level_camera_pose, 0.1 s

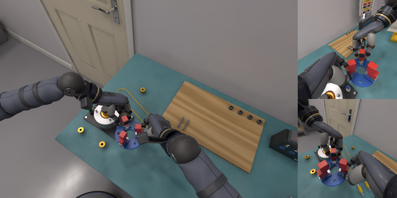R -8 571 207, -47 88 0, 2 1 100, 5, tips 15 32 124, 16 60 126, 6 45 63, -10 42 56, -22 42 51. L -78 572 251, 22 88 -42, -87 -1 -49, 5, tips 16 -33 124, 17 -60 126, 7 -45 63, -10 -42 56, -22 -42 51. Camera 703, 2 86 52, 100 -2 0
R498643302453588500502501600005t500500500i500500500m500500500r500500500l500500500 L480643313522588458413499451005t500500500i500500500m500500500r500500500l500500500

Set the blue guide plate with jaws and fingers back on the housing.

R490639310453588500502501600000t503528488i507469484m500499500r500499501 L472639321522588458412499452000t503471488i504530485l501501500
